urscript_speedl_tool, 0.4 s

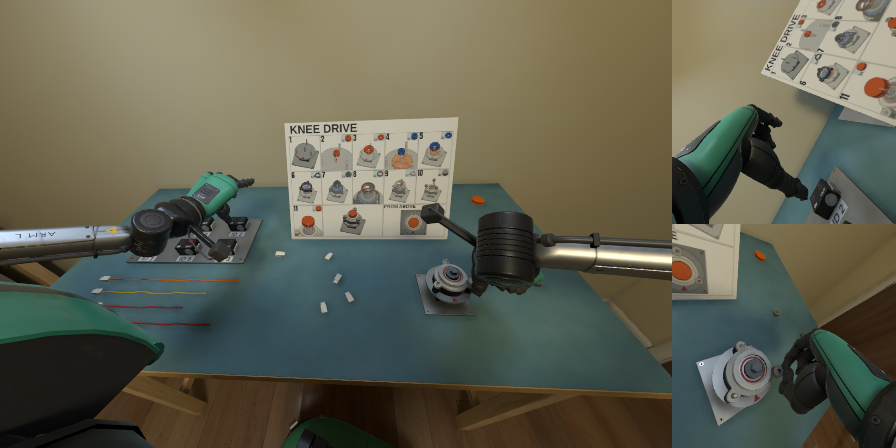R 251 386 229, 0 100 -1, 83 0 56, 0, tips 14 44 102, 19 53 108, 6 45 63, -10 42 56, -22 41 51. L -254 319 451, -7 70 71, -51 59 -63, 69, tips 15 12 123, 15 -101 125, 7 -43 75, -10 -40 66, -21 -39 60. Base. Head 22 36. Camera 452, -3 68 74, 100 5 0

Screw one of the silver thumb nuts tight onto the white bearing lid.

speedl(in_tool([0.006, 0.001, 0.003, 0.01, 0.01, -0.13]), a=5) # right
rq_move(227) # right
set_thumb([-0.005, -0.064, 0.025]) # right
set_index([-0.009, 0.066, 0.026]) # right
set_middle([0.000, -0.003, 0.021]) # right
set_ring([0.001, -0.003, 0.012]) # right
set_little([0.000, -0.006, 0.011]) # right
speedl(in_tool([0.000, 0.000, 0.000, 0.00, 0.00, 0.00]), a=5) # left
rq_move(70) # left
set_thumb([0.000, 0.000, 0.000]) # left
set_index([0.000, 0.000, 0.000]) # left
set_middle([0.000, 0.000, 0.000]) # left
set_ring([0.000, 0.000, 0.000]) # left
set_little([0.000, 0.000, 0.000]) # left
set_base([0.000, -0.001, -0.001])
set_head([0.00, 0.00])
